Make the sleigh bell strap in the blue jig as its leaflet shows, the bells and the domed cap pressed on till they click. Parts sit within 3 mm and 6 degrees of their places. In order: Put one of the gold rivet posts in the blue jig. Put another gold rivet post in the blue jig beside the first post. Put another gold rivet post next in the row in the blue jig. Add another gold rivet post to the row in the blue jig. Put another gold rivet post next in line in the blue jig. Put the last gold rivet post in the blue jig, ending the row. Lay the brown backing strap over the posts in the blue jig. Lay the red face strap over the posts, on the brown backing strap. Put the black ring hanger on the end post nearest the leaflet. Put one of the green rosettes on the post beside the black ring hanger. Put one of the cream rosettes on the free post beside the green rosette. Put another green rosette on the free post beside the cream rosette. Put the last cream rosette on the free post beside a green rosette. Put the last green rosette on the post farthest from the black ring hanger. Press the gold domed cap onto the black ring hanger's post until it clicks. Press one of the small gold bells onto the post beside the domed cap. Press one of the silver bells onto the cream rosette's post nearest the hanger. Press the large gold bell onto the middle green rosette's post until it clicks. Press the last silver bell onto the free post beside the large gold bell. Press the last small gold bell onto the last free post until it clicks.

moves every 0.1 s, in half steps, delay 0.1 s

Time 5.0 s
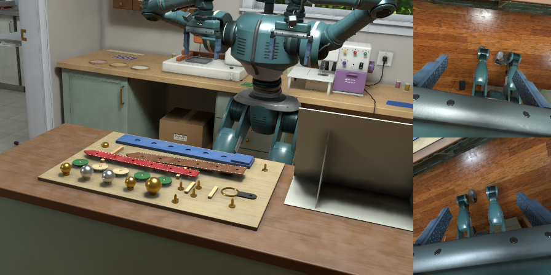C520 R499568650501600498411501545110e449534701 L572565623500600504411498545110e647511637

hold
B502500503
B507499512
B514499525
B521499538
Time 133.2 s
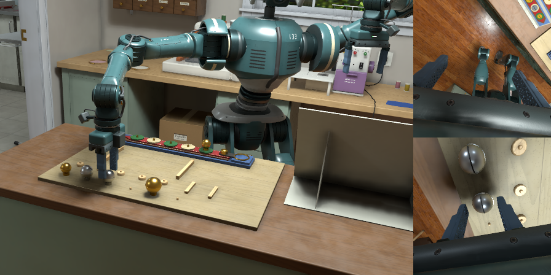C520 R442630524498600499531501595050e444558598 L627565597497600503403498476110e675511655

R500522500
R500512500
hold
hold
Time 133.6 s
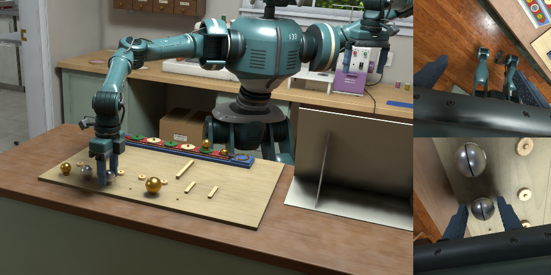C520 R442634524498600499531501595050e445560597 L626565597497600503403498476110e675511655

R500500500500500500460
R500500500500500500460
R500500500500500500460
R500500500500500500465
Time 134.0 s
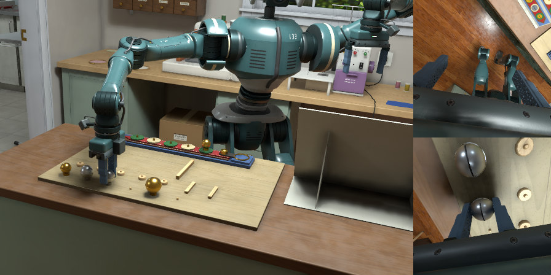C520 R442634525498600499531501595033e445560597 L627565597497600503403498476110e675511655

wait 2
R500498500
R500488500
R503476505
R517468521
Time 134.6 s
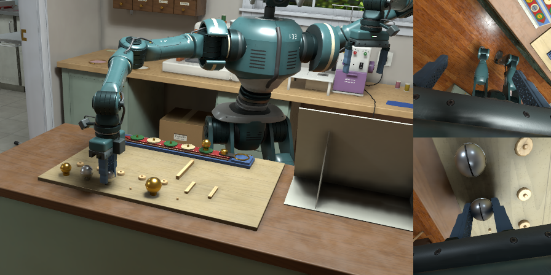C520 R442633525498600499531501595032e445559597 L626565597497600503403498476110e675511655

R533466539
R551472560
R562478575
R567482585
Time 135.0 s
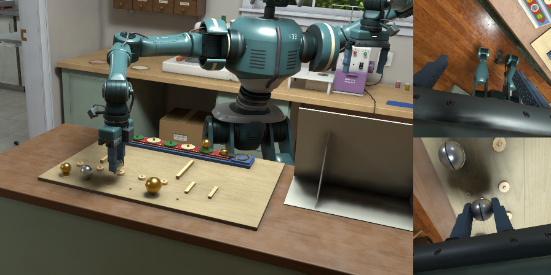C520 R448627532498600499531502595032e439557605 L626565597497600503403498476110e675511655

R567484587
R565488586
R565492586
R567492587
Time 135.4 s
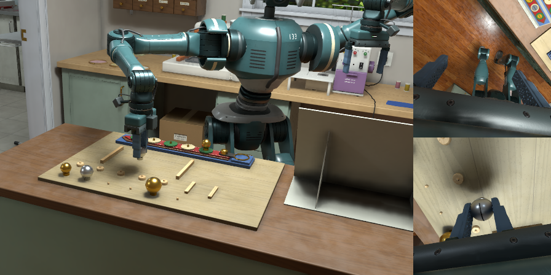C520 R462623550497600498531502595032e432557618 L627565597497600503403498476110e675511655

R567492587
R567496585
R568502583
R568504583
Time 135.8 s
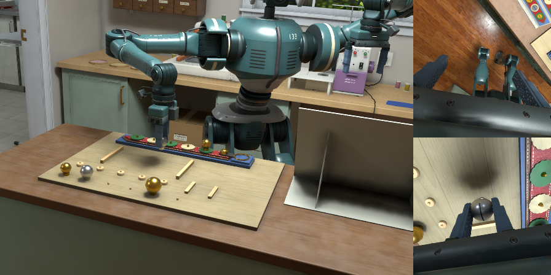C520 R476622567498600498531502595032e429558626 L627565597497600503403498476110e675511655

R566504581
R557506570
R546510557502502499500
R532512537
